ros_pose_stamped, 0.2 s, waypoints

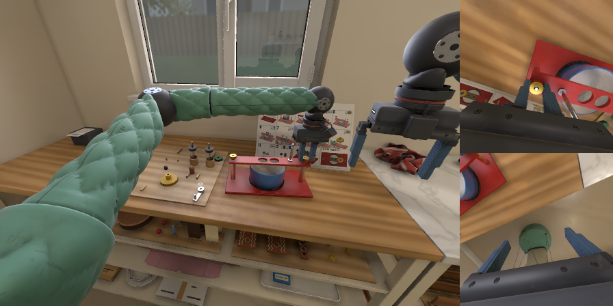R 557 -149 261, 0 0 -100, 0 -100 0, 110. L 795 -12 123, 1 0 -100, -36 93 0, 25. Base. Camera 148 32 461, 82 33 -48, 37 -93 -1
right_pose: {position: {x: 0.5567, y: -0.1490, z: 0.2607}, orientation: {x: 1.000, y: 0.000, z: -0.001, w: 0.000}}
right_gripper: {position: 0.1100}
left_pose: {position: {x: 0.7945, y: -0.0116, z: 0.1234}, orientation: {x: -0.182, y: 0.983, z: -0.001, w: 0.003}}
left_gripper: {position: 0.0254}
base: {forward: 0.0000, left: 0.0000, turn_left: 0.000}

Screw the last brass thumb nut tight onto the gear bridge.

right_pose: {position: {x: 0.5563, y: -0.1490, z: 0.2610}, orientation: {x: 1.000, y: 0.000, z: -0.001, w: 0.000}}
left_pose: {position: {x: 0.7941, y: -0.0111, z: 0.1238}, orientation: {x: 0.057, y: 0.998, z: -0.001, w: 0.002}}
left_gripper: {position: 0.0154}
